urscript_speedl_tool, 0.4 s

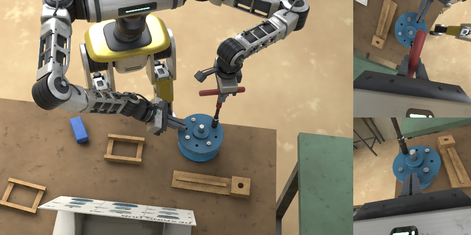R 104 1571 960, 84 55 -1, -1 0 -100, 3. L 214 1402 970, -1 100 0, -15 0 99, 17. Base. Camera 2466, 5 84 53, 100 -6 0

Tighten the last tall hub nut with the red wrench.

speedl(in_tool([0.000, 0.000, 0.000, 0.00, 0.00, 0.00]), a=5) # right
rq_move(240) # right
speedl(in_tool([0.000, -0.003, 0.009, -0.01, 0.00, 0.25]), a=5) # left
rq_move(254) # left
set_base([0.000, 0.000, 0.000])
